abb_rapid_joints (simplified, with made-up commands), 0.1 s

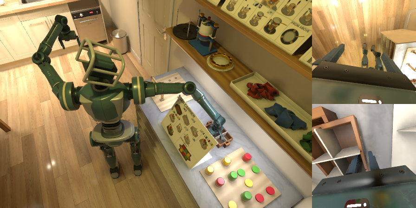R joints 75 88 140 56 69 61 20, -149 -726 28, 0 0 -100, -35 94 0, 26. L joints 113 35 -84 65 100 -115 33, 530 262 418, 0 0 -100, 0 -100 0, 110. Torso joints 474. Base. Camera -757 -210 1274, 61 -9 -79, -13 -99 1
T_ROB_R: MoveAbsJ [74.9,88.4,140.1,56.4,69.2,61.1,19.9], v10, fine, tool0;
T_ROB_R: g_MoveTo 25.8;
T_ROB_L: MoveAbsJ [113.2,35.3,-84.1,64.9,99.9,-115.2,32.9], v10, fine, tool0;
T_ROB_L: g_MoveTo 110.0;
Set_torso [473.6];
Set_base [0.0,0.0,0.0];

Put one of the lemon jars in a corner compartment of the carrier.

T_ROB_R: MoveAbsJ [74.4,87.9,139.3,56.8,70.5,62.0,19.5], v40, fine, tool0;
Set_base [0.0,0.1,0.0];
